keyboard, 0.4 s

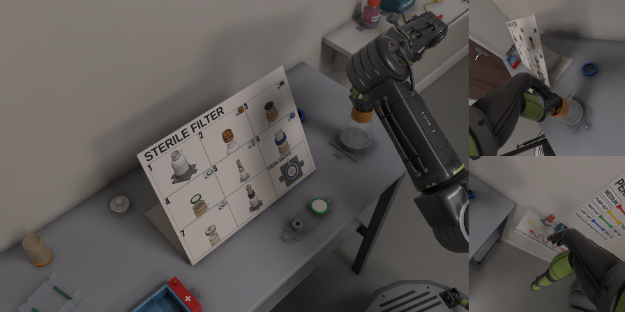R 653 680 1058, 0 100 0, -60 0 80, 96, tips 15 -12 123, 21 106 124, 4 106 125, -13 107 122, -28 104 102. L 325 824 878, -2 100 0, 94 2 35, 17, tips 15 -31 124, 23 -63 126, 6 -63 125, -10 -40 66, -22 -39 60. Base. Camera 1792, 0 76 65, 100 0 0

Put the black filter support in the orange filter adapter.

L> d3 w1 x5 thumb 0 -5 -1 index 0 3 -1 middle 0 1 0
